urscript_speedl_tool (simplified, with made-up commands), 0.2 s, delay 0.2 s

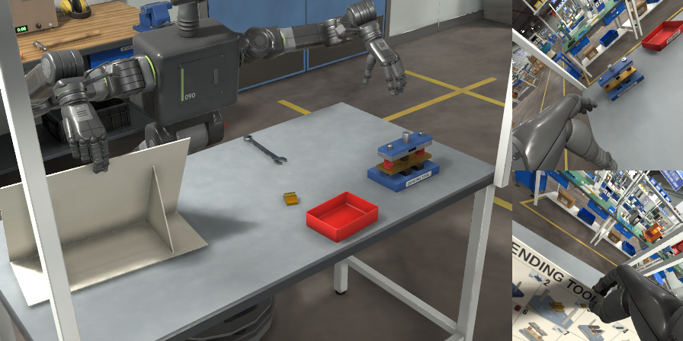R -358 652 1253, 0 100 0, 49 0 -87, 1, tips 15 35 124, 24 51 126, 6 51 124, -10 43 56, -22 42 51. L 339 732 1863, 0 100 0, -58 0 82, 96, tips 15 12 123, 21 -106 124, 4 -106 125, -13 -107 122, -28 -104 102. Base. Camera 909, -2 47 88, 100 4 0

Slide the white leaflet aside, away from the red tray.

right: speedl(in_tool([0.000, 0.000, 0.000, 0.00, 0.00, 0.00]), a=5)
right: rq_move(238)
right: set_thumb([-0.001, -0.009, 0.002])
right: set_index([0.002, 0.022, 0.005])
right: set_middle([0.000, 0.013, 0.002])
right: set_ring([0.000, 0.000, 0.000])
right: set_little([0.000, 0.000, 0.000])
left: speedl(in_tool([0.000, 0.000, 0.000, 0.00, 0.00, 0.00]), a=5)
left: rq_move(0)
left: set_thumb([0.000, 0.000, 0.000])
left: set_index([0.000, 0.000, 0.000])
left: set_middle([0.000, 0.000, 0.000])
left: set_ring([0.000, 0.000, 0.000])
left: set_little([0.000, 0.000, 0.000])
set_base([0.000, 0.000, 0.00])
